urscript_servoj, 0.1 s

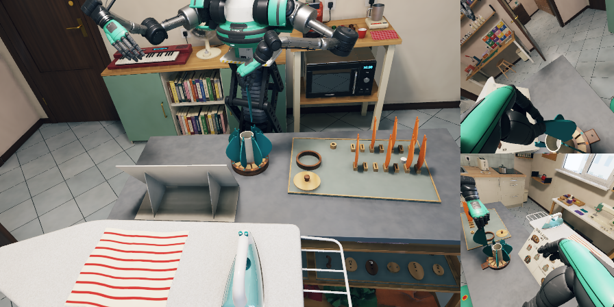R joints 81 26 -21 54 82 -113 -18, 533 -213 1339, -34 26 -90, 59 81 1, 96, tips 15 -12 123, 21 106 124, 4 106 125, -13 107 122, -28 104 102. L joints 35 67 -30 125 -88 70 160, 377 169 1139, 0 -4 -100, -41 91 -4, 0, tips 15 -39 125, 16 -54 126, 6 -44 66, -10 -41 59, -21 -40 54. Torso joints 407. Base. Camera 1414 710 1764, -65 -42 -63, -45 88 -13
servoj([1.4200, 0.4564, -0.3693, 0.9431, 1.4317, -1.9740, -0.3184]) # right
rq_move(0) # right
set_thumb([0.015, -0.012, 0.123]) # right
set_index([0.021, 0.106, 0.124]) # right
set_middle([0.004, 0.106, 0.125]) # right
set_ring([-0.013, 0.107, 0.122]) # right
set_little([-0.028, 0.104, 0.102]) # right
servoj([0.6159, 1.1774, -0.5172, 2.1892, -1.5281, 1.2152, 2.7964]) # left
rq_move(255) # left
set_thumb([0.015, -0.039, 0.125]) # left
set_index([0.016, -0.054, 0.126]) # left
set_middle([0.006, -0.044, 0.066]) # left
set_ring([-0.010, -0.041, 0.059]) # left
set_little([-0.021, -0.040, 0.054]) # left
set_torso([0.407])
set_base([0.000, 0.000, 0.0000])

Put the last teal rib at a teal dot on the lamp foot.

servoj([1.4182, 0.4566, -0.3682, 0.9473, 1.4328, -1.9742, -0.3151]) # right
servoj([0.6746, 1.0947, -0.5775, 2.2022, -1.6983, 1.2115, 3.0020]) # left
set_thumb([0.017, -0.046, 0.123]) # left
set_index([0.017, -0.047, 0.124]) # left
set_middle([0.006, -0.044, 0.067]) # left
set_ring([-0.010, -0.042, 0.059]) # left
